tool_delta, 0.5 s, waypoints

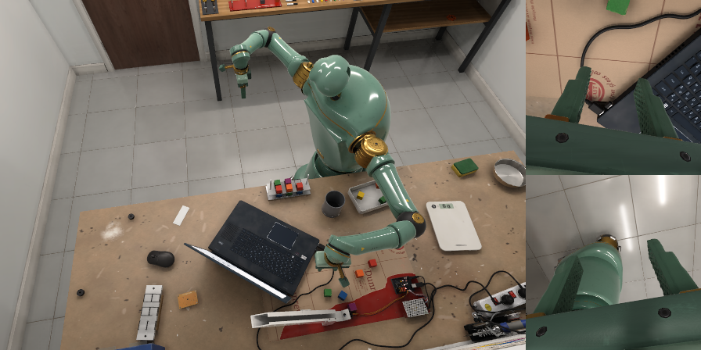R -98 1124 1184, 0 100 0, -17 0 99, 68. L 233 1161 331, 0 100 1, -100 0 -2, 46. Base. Camera 2036, 0 85 53, 100 0 0

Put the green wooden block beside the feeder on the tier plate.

R500500500500500500500 L565490540500501503500 B500500500
